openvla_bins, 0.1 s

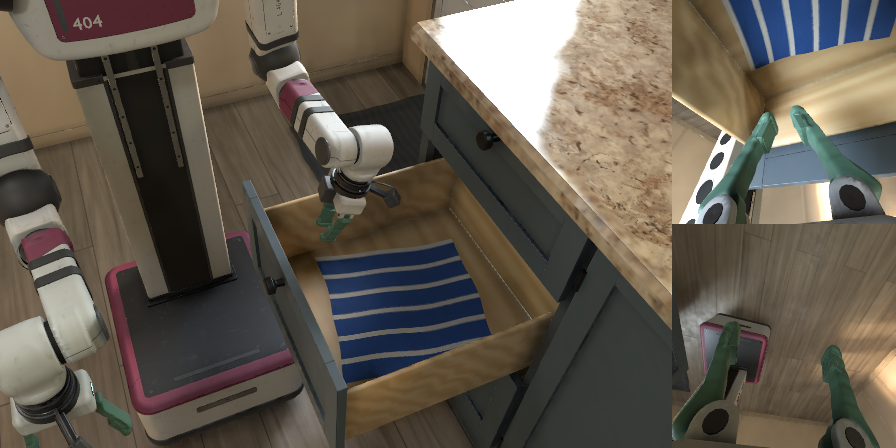R -335 280 834, -1 67 75, -92 28 -27, 100. L -16 6 1170, -32 62 72, 20 78 -59, 18. Camera 1506, 1 -67 -74

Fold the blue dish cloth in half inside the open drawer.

128 128 128 128 128 128 255 130 116 132 126 126 119 47
